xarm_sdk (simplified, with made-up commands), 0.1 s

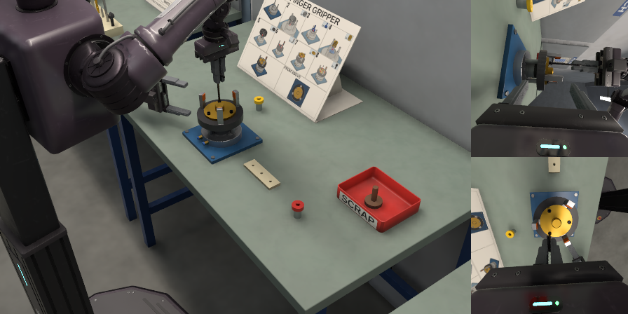R 487 -19 185, 0 0 -100, -99 11 0, 4. L 426 69 107, 34 -94 0, 0 0 100, 86. Base. Camera -347 -1036 963, 51 59 -63, 73 -68 -4
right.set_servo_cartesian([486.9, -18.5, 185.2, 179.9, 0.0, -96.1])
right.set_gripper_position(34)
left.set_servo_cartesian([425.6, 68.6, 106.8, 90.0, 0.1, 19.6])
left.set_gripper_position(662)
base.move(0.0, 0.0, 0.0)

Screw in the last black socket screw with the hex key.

right.set_servo_cartesian([485.1, -18.0, 184.6, 179.9, -0.1, -125.1])
right.set_gripper_position(0)
left.set_servo_cartesian([425.4, 69.0, 106.8, 90.1, 0.0, 19.6])
